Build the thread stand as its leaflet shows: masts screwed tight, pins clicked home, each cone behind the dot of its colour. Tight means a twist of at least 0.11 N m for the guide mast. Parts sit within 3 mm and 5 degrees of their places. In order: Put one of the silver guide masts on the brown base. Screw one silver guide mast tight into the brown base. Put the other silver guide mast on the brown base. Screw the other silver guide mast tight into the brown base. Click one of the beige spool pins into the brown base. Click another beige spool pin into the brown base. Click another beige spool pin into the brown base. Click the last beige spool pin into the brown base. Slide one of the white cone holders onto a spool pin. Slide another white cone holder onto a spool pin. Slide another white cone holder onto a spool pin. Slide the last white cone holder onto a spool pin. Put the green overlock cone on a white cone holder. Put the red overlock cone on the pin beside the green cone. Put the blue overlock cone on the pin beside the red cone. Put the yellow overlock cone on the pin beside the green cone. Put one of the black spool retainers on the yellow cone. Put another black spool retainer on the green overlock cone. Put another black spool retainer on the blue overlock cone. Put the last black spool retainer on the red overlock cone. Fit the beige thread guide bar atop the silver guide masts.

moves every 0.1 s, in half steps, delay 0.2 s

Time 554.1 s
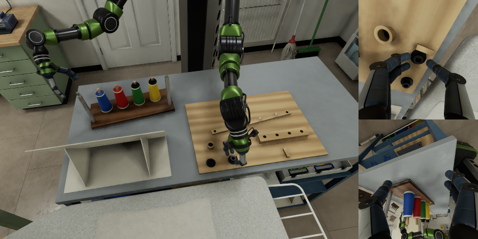C553 R358681441541591494513501599110t500435646i512562647m488563647e401641520 L548695350500600500542500409032t500525646i512476646m488476646e550641452

L503512503t500499500
L501508502
L501506502
hold
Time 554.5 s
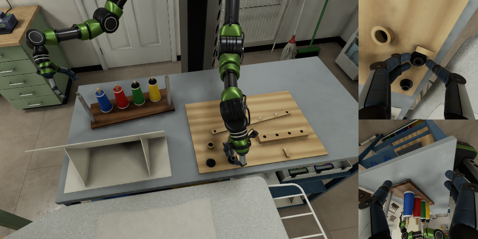C553 R358681441541591494513501599110t500435646i512562647m488563647e401641520 L548698350500600500542500409030t500524646i512477646m488477646e550642452

hold
hold
Lt500495500i500504501m500503501
L502498504t500490500i500510501m500510501
Lt500496499i500502500m500502500
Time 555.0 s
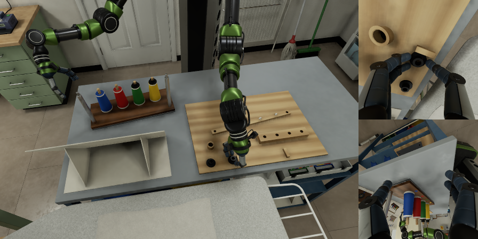C553 R358681441541591494513501599110t500435646i512562647m488563647e401641520 L548698349500600500542500409028t500523646i512478647m488478646e550641452

Lt500497500i500504500m500503500
Lt500498499i500503498m500502499
Lt500495499i500506499m500505499
Lt500493498i500507498m500506499
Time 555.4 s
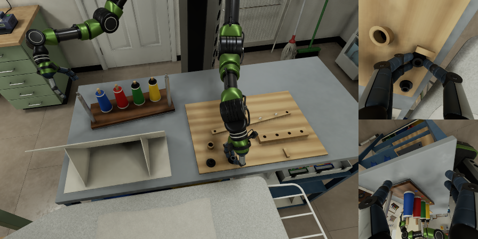C553 R358681441541591494513501599110t500435646i512562647m488563647e401641520 L548698350500600500542500409019t500518646i512482647m488482647e550642452

hold
Lt500495499i500505499m500504499
Li500505498
hold
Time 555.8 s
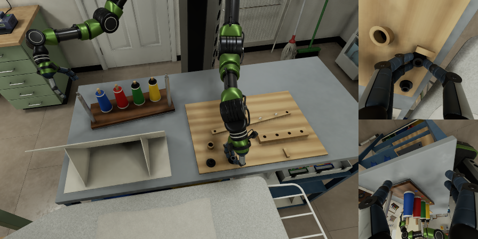C553 R358681441541591494513501599110t500435646i512562647m488563647e401641520 L548698350500600500542500409018t500518646i512482647m488483647e550641452

hold
hold
hold
hold
L501496502
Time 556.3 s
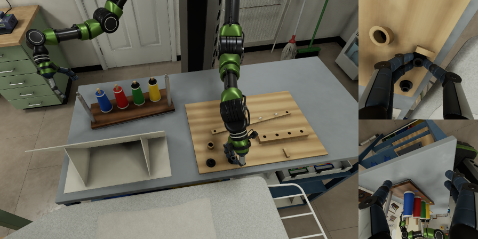C553 R358681441541591494513501599110t500435646i512562647m488563647e401641520 L548698350500600500542500409018t500517646i512482647m488483647e550641452

hold
hold
L502496504
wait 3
L501496502t500496498
Lt500498499i500504499m500502499
Lt500501499i500500499m500499499
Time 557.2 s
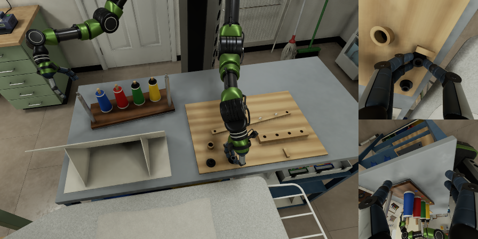C553 R358681441541591494513501599110t500435646i512562647m488563647e401641520 L548698350500600500542500409018t500517646i512482647m488483647e551642452

L502496504t500498499i500502499m500502499
Lt500495499i500504499m500504499
Lt500495499
hold
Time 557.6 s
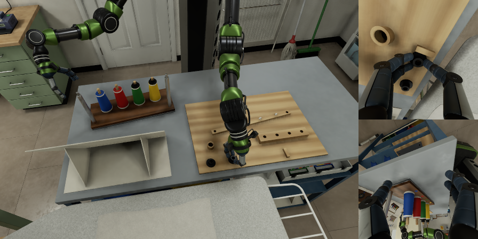C553 R358681441541591494513501599110t500435646i512562647m488563647e401641520 L548697350500600500542500409018t500518645i512482647m488483647e551642452

hold
hold
hold
hold
Lt500493498i500506498m500506498
Li500507498m500507498
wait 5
L503500501i500506498m500506498
Lt500494498
Lt500497498i500503498m500503498
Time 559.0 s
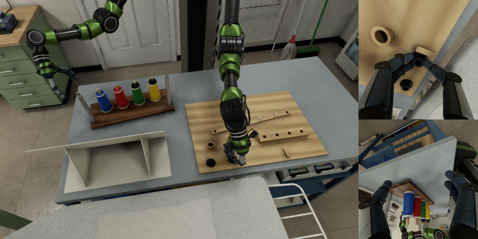C553 R358681441541591494513501599110t500435646i512562647m488563647e401641520 L548697350500600500542500409018t500518646i512482647m488483647e551642452

Lt500502499i500499499m500498499
Lt500505500i500496499m500495499
Lt500506501i500496500m500495500
hold
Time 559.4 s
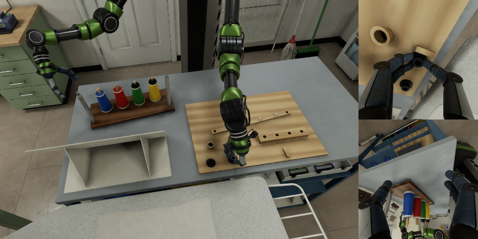C553 R358681441541591494513501599110t500435646i512562647m488563647e401641520 L548698349500600500542500409023t500520645i512480646m488480646e551641452

Lt500502500
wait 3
Lt500492500i500505500m500504500
Lt500490500
Lt500496500i500505500m500505500
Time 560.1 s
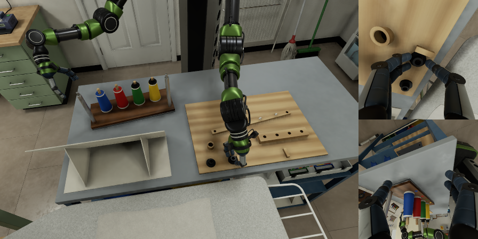C553 R358681441541591494513501599110t500435646i512562647m488563647e401641520 L548697349500600500542500409028t500523645i512478647m488478646e551641452

Lt500496500i500505500m500505500
Lt500501500i500501500m500505500
Lm500505500
Lt500497499i500503499m500501500
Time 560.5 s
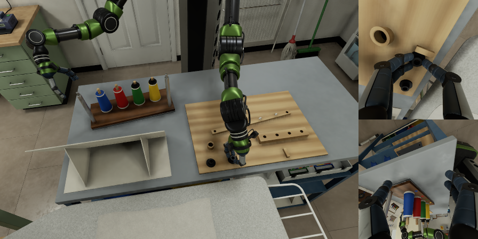C553 R358681441541591494513501599110t500435646i512562647m488563647e401641520 L548697349500600500542500409016t500516646i512483647m488484646e551641452

Lt500494498i500504498m500501499
Lt500496499i500503499m500499499
Lt500497499i500503499m500501499
hold
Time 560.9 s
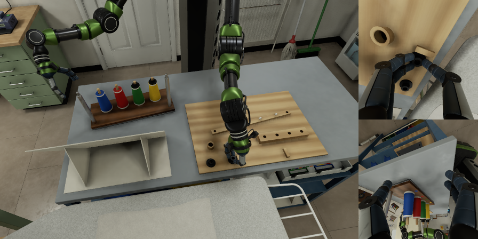C553 R358681441541591494513501599110t500435646i512562647m488563647e401641520 L548697349500600500542500409014t500515645i512484646m488485646e551641452

Lt500497499m500502499
Li500504499
hold
Lt500496499m500502500
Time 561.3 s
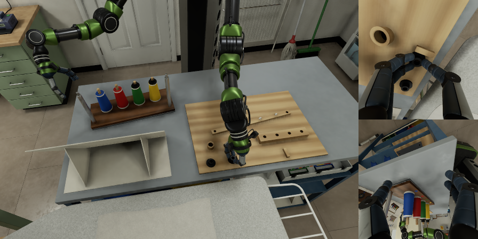C553 R358681441541591494513501599110t500435646i512562647m488563647e401641520 L548697349500600500542500409014t500515645i512484646m488485646e551641452

L499496503
L497492503
L496488502m500503499
L499484503
